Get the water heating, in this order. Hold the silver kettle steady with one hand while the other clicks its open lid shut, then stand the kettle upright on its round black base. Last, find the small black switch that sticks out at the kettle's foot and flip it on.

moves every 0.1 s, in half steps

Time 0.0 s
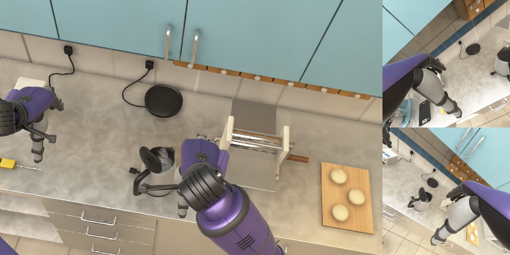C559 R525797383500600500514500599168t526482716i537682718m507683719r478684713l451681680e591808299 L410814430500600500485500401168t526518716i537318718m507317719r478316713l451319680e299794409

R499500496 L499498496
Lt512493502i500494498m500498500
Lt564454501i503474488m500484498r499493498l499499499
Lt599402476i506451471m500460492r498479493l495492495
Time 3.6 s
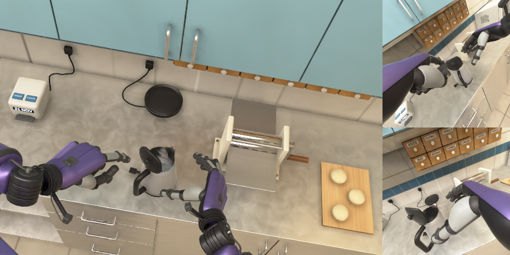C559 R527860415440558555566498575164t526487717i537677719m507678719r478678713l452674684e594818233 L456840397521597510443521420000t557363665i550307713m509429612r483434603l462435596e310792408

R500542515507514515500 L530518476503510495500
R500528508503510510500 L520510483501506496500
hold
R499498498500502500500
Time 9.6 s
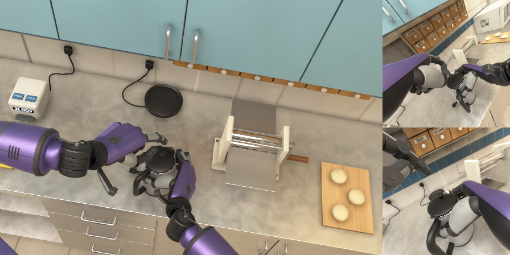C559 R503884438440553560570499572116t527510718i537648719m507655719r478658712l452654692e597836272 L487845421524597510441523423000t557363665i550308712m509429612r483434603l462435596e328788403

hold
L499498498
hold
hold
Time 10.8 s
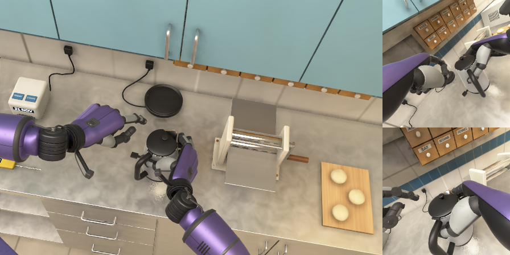C559 R504869451441554560571500570116t523510717i536648719m506655719r478660713l452654692e596834282 L465851447523595521441531426000t557363665i550308712m509429612r483434603l462435596e306793408

R499482586502508501500t506533499e475526608 L452528575509500503500e462540512
R502486587502510499500e471522609 L454530577509500503500e466540511
R502482587504512499500t504534498i500483499r500496500e466518609 L459528579511498501500e472538511
R503488585502512499500e461520606 L463536576511498501500e480544510
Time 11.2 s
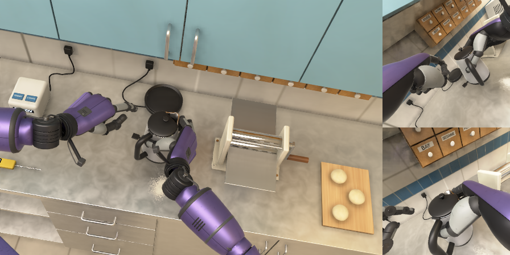C559 R504868472444553563575500566116t524510718i536648719m506655719r478659713l452654692e592838300 L456858465521594528440535428000t557363665i550308712m509429612r483434603l462435596e297798410

R506488588502512499500e459520605 L471538578512498498500e486548510
R507490590502512499500e454520604 L476540578510498499500e492550509
R504490589502514499500e450520603 L478542580511498501500e501552510
R502486589502514499500e444516603 L483538581512498498500e507552510
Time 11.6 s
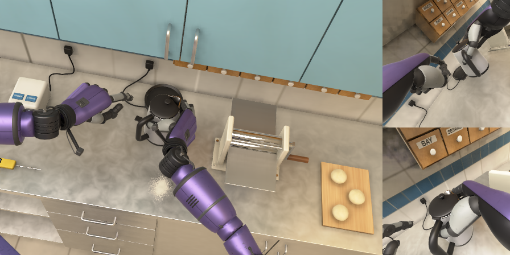C559 R506869493448553567579501561116t523510717i536648719m506656719r477660713l452654692e584841317 L451867484520592534439539431000t557363665i550308712m509429612r483434603l462435596e294805411

R502484589502514499500e441512600 L489540579512498498500e515554508
R504484589502514499500e437510596 L493542580512498498500e523556508
R504484587502514499500e435510595 L499546580512498498500e531560507
R502486583502514499500e432508592 L503548579514498498500e539564505
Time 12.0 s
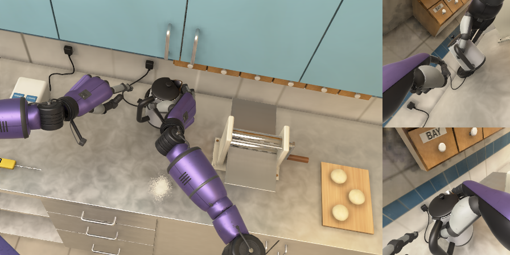C559 R506868514452553570583501556116t523510717i536648719m506656719r477660713l453654692e574842334 L450878503519590539439542433000t557363665i550308712m509429612r483434603l462435596e297812412

R501488579503514497500e429508589 L506548575514498498500e545566505
R501488577503512497500e428508585 L508542573513498496500e549564502
R501494565502510499500e431510575 L507542565511498496500
R501498552502510499500e436510564 L507536556511498496500
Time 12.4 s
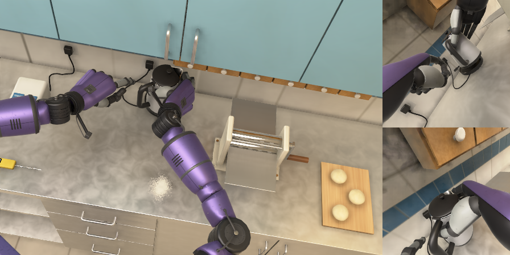C559 R507870530455554572585501553116t523510717i536648719m506655719r477660713l452654692e563842347 L451888518518588544438545435000t557363665i550308712m509429612r483434603l462435596e305820413

R501498537504510499500e442510555 L505528544511498496500
R500496527e449510547 L504518532511500496500
R499494511502506499500e461508535 L500510515
Re470506526
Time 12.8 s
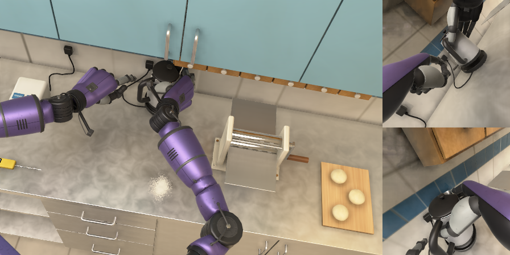C559 R507872538458553574587500549116t523510717i536648719m506655719r477660713l452654692e557843353 L452893527519586547439548437000t557363665i550308712m509429612r483434603l462435596e309825412

hold
R500484492
hold
hold
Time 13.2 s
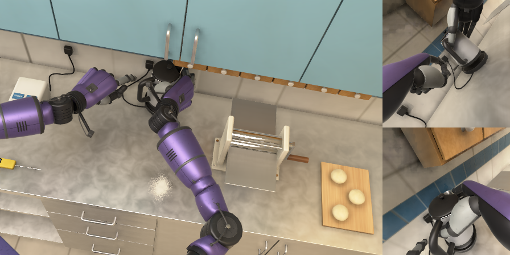C559 R507871538459552575587499548116t523510717i536648719m506655719r477660713l452654692e557843353 L452893527519585549439549438000t557363665i550308712m509429612r483434603l462435596e308827412

R500502500496500501500
R499510502494500500500
R497516505494500500500
R497518503
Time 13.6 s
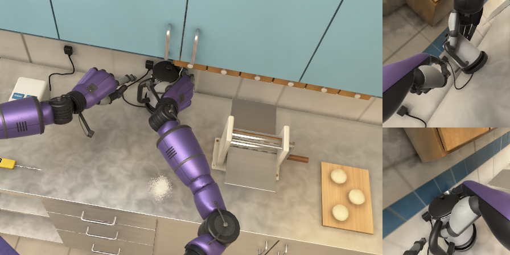C559 R507876540459555573587501549116t523510717i536648719m506655719r477660713l452654692e555844355 L452893527519585549439549438000t557363665i550308712m509429612r483434603l462435596e308827412

R499514498e472508525 L499498496
R502508493498502499500e475506522
R502502493e475506520
R498504494498500501500t503525500i500487500m501492500r501497500l500501500e475506520
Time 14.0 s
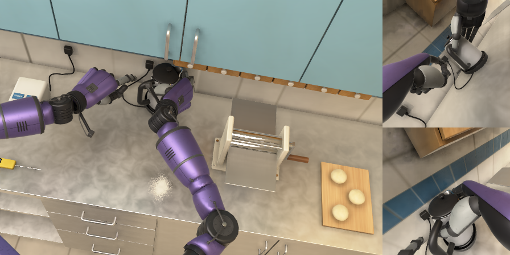C559 R507879540459555573587500548116t524510718i536648719m506655719r477660713l452654692e554846355 L452893527519585549439549438000t557363665i550308712m509429612r483434603l462435596e309827412

R496506495t500508500i500496500m500497500r500499500e475504520
Rt499499500i500501500m500501500r500501500
R498504494t499498500i500502500m500502500r500502500l500502499
R500502492t499497500i500503500m500503500r500503500l500503499
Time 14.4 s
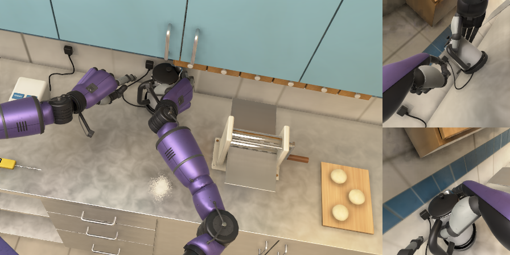C559 R507879539459555573587500549121t524508718i536652719m507658720r478662713l453655691e554845355 L452893527519585549439549438000t557363665i550308712m509429612r483434603l462435596e309827412

R503498489t500496500i500503500m500504500r500504500l500504499
R504492486t501495500i500509500m500505500r500505500l500505498 L499500496
R510484478t502489500i500515500m500513500r500512500l499511495 L505508503
R515478468t502497500i500508500m500504500r500504500l499507497 L512518507
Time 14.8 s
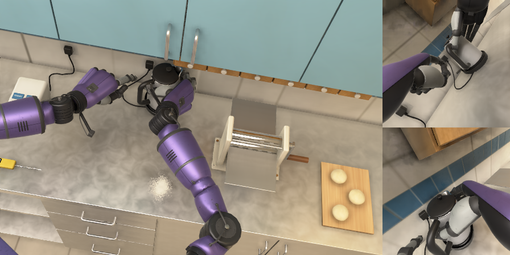C559 R508877536460555573588500548143t525498718i536665719m507669720r478672713l453660689e557845353 L453894528519586548439549438000t557363665i550308712m509429612r483434603l462435596e310827412

R520474463t502493500i500508500m500507500r500507500l499510496 L517526509
R523470459t501495500i500505500l499510496 L518526511
R522464456t501492500i500507500m500505500r501505500l499510496e520486483 L517528514
R525462451r501501500l498509496e523482480 L517532514
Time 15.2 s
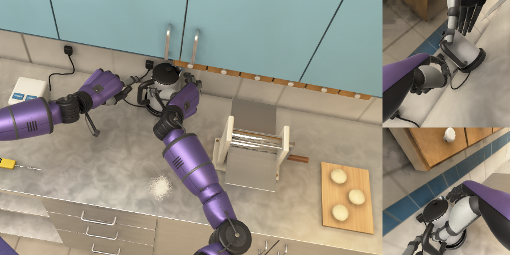C559 R514871527460555574588500547156t526491718i536673719m507673720r478677713l452670685e564843346 L457901531519586547439548437000t557363665i550308712m509429612r483434603l462435596e318831411

R529458443t500493500i500502501m500505500r500504500l499508496e527484473 L519532513
R534452439t500496500i500504500r500502500e530482468 L514526512
R535452437t500495499i500503500m500506499r500504500l499506497e529480466 L513520509e559548482
R531456438i500505499e525482467 L511520507e557556481
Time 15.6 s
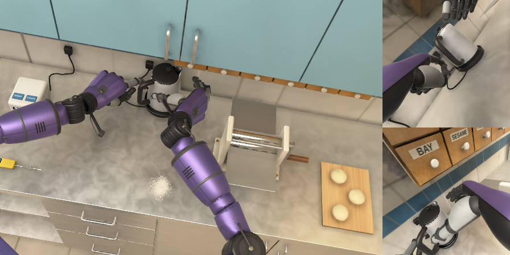C559 R521861514460554574588500547168t526484717i537678719m507680719r478681713l451678682e574838335 L461907535519586547438547437000t557363665i550308712m509429612r483434603l462435596e326836409

R527460450t500496499i500505499m500504500r500504500l499505497 L512518505e554554479
R522474462 L507518502e549550481
R511484480l500502499 Le539538484
L497502497
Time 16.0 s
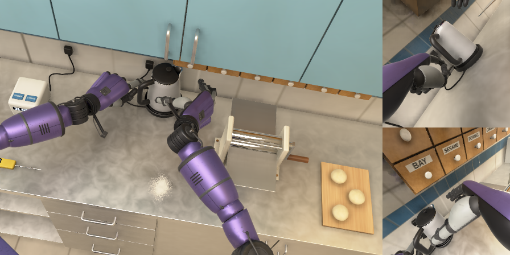C559 R525856507460555573588501548168t526481716i537681719m507683719r478684713l451679681e579835328 L463910536519586548439548437000t557363665i550308712m509429612r483434603l462435596e330842408

hold
L496504495500500500500
hold
R499496496
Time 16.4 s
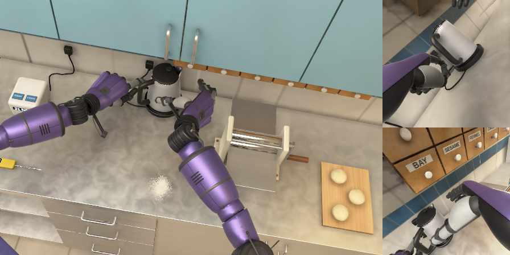C559 R525856507459555573587501549168t526481716i537680719m507683719r478684713l451681680e579835328 L463910537519586548439549437000t557363665i550308712m509429612r483434603l462435596e330843407

L497498490
hold
L496506493
L496518493
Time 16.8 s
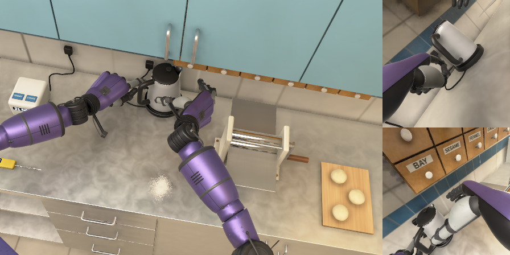C559 R525856507459555573587501549168t526481716i537680719m507683719r478684713l451681680e579834328 L463911537519586548439549437000t557363665i550308712m509429612r483434603l462435596e330843407

L496524493
L496524493
L496520493
L497516490
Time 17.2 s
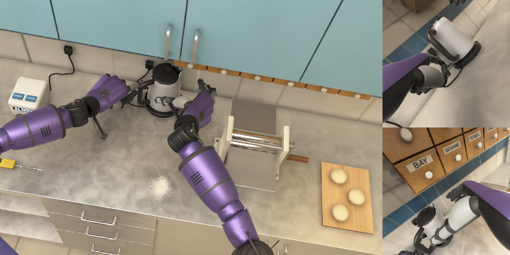C559 R525856507459555573587501549168t526481716i537680719m507683719r478684713l451681680e579834328 L462915537519586548439549438000t557363665i550308712m509429612r483434603l462435596e331846407

L497514490
L497516490
L497516490
hold
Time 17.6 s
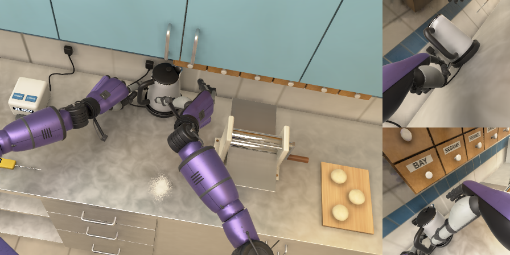C559 R525856507459555573587501549168t526481716i537680719m507683719r478684713l451681680e579834328 L462918537519585548439549438000t557363665i550308712m509429612r483434603l462435596e331848406

L497492490
L497470490
L494454487
L492446481e509470503
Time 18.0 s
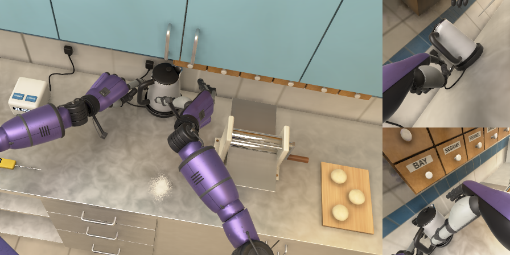C559 R525856507459555573587501549168t526481716i537680719m507683719r478684713l451681680e579834328 L462910537519585549440550438000t557363665i550308712m509429612r483434603l462435596e329845407

L489434476e496462507
L482420470498500501500e485454511
L468416470
L452418479
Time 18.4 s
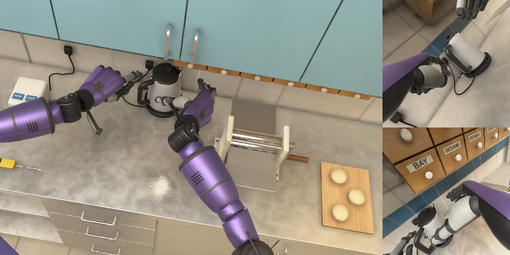C559 R525856507459555572587501549168t526481716i536680719m507683719r478684713l451681680e579835328 L457891532520583551441552438000t557363665i550308712m509429612r483434603l462435596e318836411

L439438493
L436454509e473458506
L440468514e482464503
L450470513
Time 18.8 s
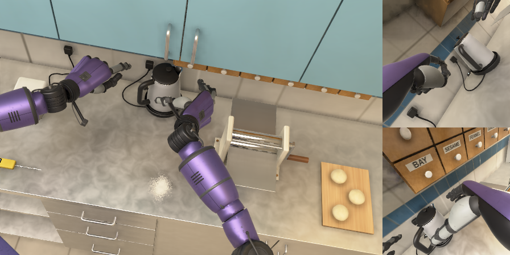C559 R525856508459555573587501549168t526481716i536680719m507683719r478684713l451681680e579835328 L445881535520584550440551438000t557363665i550308712m509429612r483434603l462435596e305827413

L466476506
hold
L497500497
hold
